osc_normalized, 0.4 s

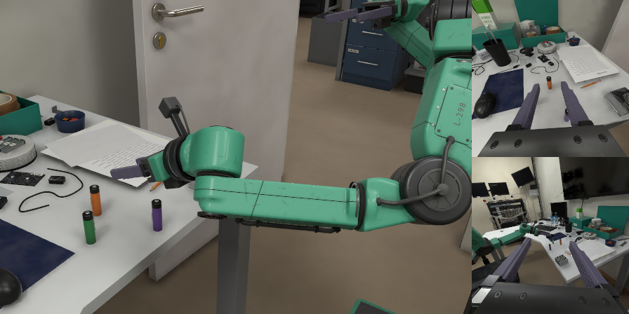R 344 -76 346, 38 92 -7, 90 -39 -22, 80. L 519 429 143, 88 -13 -45, -14 -99 1, 44. Camera 0 953 550, 45 -76 -47, -85 -52 4

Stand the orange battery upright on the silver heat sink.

[0.003, 0.000, 0.002, 0.000, 0.000, 0.000, -1.00, 0.394, -0.037, -0.159, 0.019, 0.154, 0.132, -0.10]
